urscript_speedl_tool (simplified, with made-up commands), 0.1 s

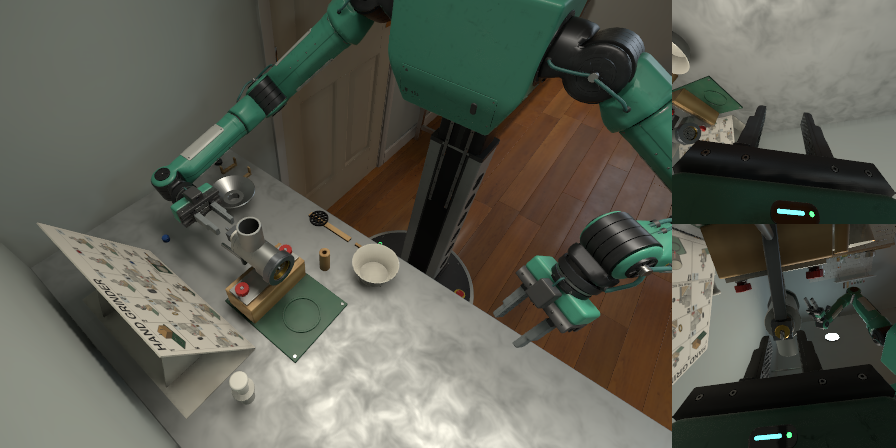R -259 705 575, 77 0 -64, 64 0 77, 32. L 306 601 275, -42 89 -16, 32 -2 -95, 46. Base. Camera 864, 1 77 63, 100 -2 0

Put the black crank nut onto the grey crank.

right: speedl(in_tool([-0.073, 0.137, -0.022, 0.00, 0.00, 0.00]), a=5)
right: rq_move(180)
left: speedl(in_tool([-0.002, -0.002, 0.000, 0.00, 0.00, 0.00]), a=5)
left: rq_move(148)
set_base([0.000, 0.000, 0.00])
